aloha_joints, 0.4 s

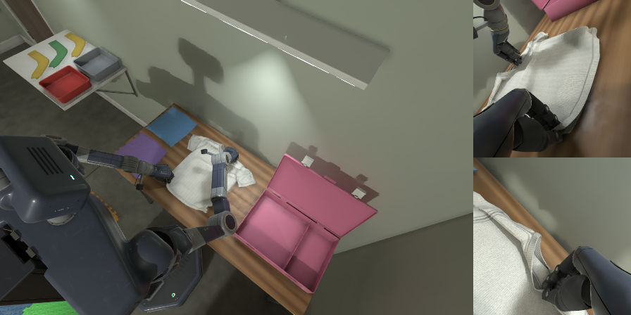R joints 11 48 -65 53 22 -47 34, 640 -41 24, 4 1 -100, 98 21 4, 0, tips 14 38 126, 22 50 126, 4 49 126, -12 47 122, -28 49 109. L joints 79 57 -135 111 23 -31 24, 346 135 17, 3 -2 -100, -74 67 -3, 0, tips 15 -39 126, 22 -54 126, 4 -54 126, -13 -47 122, -28 -49 110. Torso joints 604. Base. Camera 126 -399 1161, 43 25 -87, 59 -81 6
[1.384, 1.003, -2.356, 1.938, 0.409, -0.550, 0.426, 0.00, 0.015, -0.039, 0.126, 0.022, -0.054, 0.126, 0.004, -0.054, 0.126, -0.013, -0.047, 0.122, -0.028, -0.049, 0.110, 0.195, 0.840, -1.141, 0.934, 0.391, -0.816, 0.590, 0.00, 0.014, 0.038, 0.126, 0.022, 0.050, 0.126, 0.004, 0.049, 0.126, -0.012, 0.047, 0.122, -0.028, 0.049, 0.109, 0.604, 0.000, 0.000, 0.000]

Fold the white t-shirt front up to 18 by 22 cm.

[1.398, 1.018, -2.358, 1.970, 0.411, -0.569, 0.430, 0.00, 0.020, -0.079, 0.106, 0.019, -0.032, 0.116, 0.005, -0.041, 0.120, -0.013, -0.047, 0.121, -0.028, -0.049, 0.110, 0.203, 0.856, -1.130, 0.965, 0.381, -0.845, 0.598, 0.00, 0.019, 0.076, 0.106, 0.018, 0.029, 0.115, 0.005, 0.038, 0.121, -0.012, 0.047, 0.122, -0.028, 0.049, 0.109, 0.604, 0.000, 0.000, 0.000]
